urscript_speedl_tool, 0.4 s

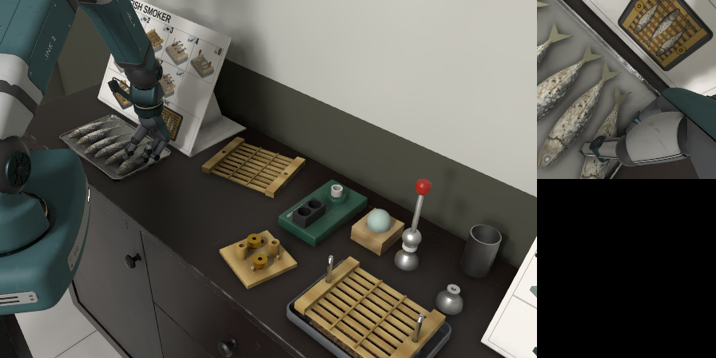R -298 735 1044, -43 80 -43, 57 60 56, 1, tips 48 26 124, 20 44 118, 5 40 64. Base. Camera 1597, 0 60 80, 100 -1 0

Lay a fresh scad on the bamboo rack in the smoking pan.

speedl(in_tool([0.000, -0.012, -0.015, 0.00, 0.00, 0.00]), a=5)
rq_move(255)
set_thumb([0.000, 0.000, 0.000])
set_index([0.000, 0.000, 0.000])
set_middle([0.000, 0.000, 0.000])
set_base([0.000, 0.000, 0.000])
